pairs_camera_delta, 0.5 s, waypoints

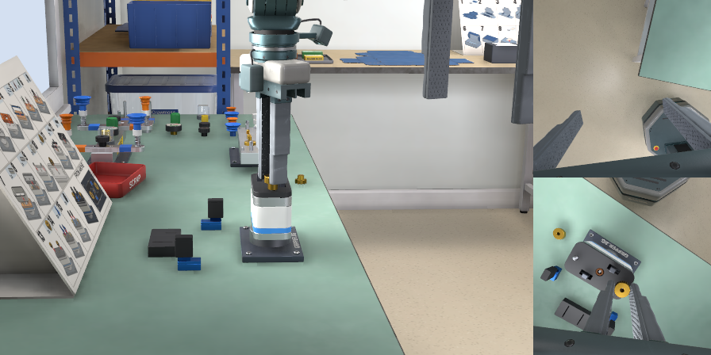R 9 -7 1240, -1 97 26, 46 23 -86, 24. L 199 -76 811, -1 97 26, -40 -24 89, 128. Base. Camera 439, 1 -97 -26

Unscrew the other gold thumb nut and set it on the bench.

R: position x=-1 y=+0 z=+0 rotation rx=+0.7 ry=-68.8 rz=-18.3 grip=-5 | L: position x=+0 y=+0 z=+0 rotation rx=-0.1 ry=+0.0 rz=+0.0 | base forward=+0 left=+0 turn_left=+0.0
